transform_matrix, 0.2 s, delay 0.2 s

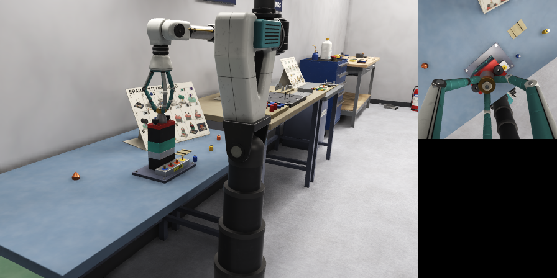R 436 -192 245, 0 0 -100, -94 -33 0, 32, tips 0 -23 199, 19 10 199, -20 11 199. Base. Camera -382 926 548, 46 -84 -29, -87 -49 3
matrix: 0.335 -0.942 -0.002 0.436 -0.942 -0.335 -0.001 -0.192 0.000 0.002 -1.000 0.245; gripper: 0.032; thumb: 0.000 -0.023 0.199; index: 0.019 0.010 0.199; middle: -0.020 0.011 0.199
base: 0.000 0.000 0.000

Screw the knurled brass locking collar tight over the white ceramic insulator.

matrix: 0.335 -0.942 -0.001 0.436 -0.942 -0.335 -0.001 -0.192 0.000 0.001 -1.000 0.236; gripper: 0.018; thumb: 0.000 -0.012 0.196; index: 0.003 0.001 0.193; middle: -0.003 0.003 0.193
